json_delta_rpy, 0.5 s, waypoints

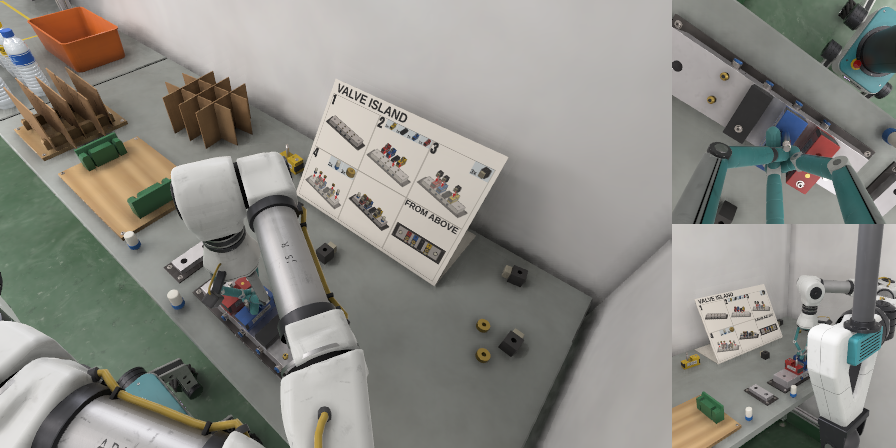R 343 -238 81, 6 1 -100, -8 100 1, 28, tips 0 14 190, -26 -2 186, 10 -19 188. Base. Camera 172 -570 696, 51 42 -75, 65 -76 2

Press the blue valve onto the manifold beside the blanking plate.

{"arm": {"position": {"x": -0.1, "y": -1.0, "z": 3.0}, "rotation": {"roll": 0.0, "pitch": -0.1, "yaw": 0.0}, "grip": 0.00, "thumb": {"thumb_x": 0.0, "thumb_y": -15.7, "thumb_z": 9.2}, "index": {"index_x": 28.7, "index_y": 3.0, "index_z": 13.0}, "middle": {"middle_x": -12.0, "middle_y": 20.2, "middle_z": 11.2}}}
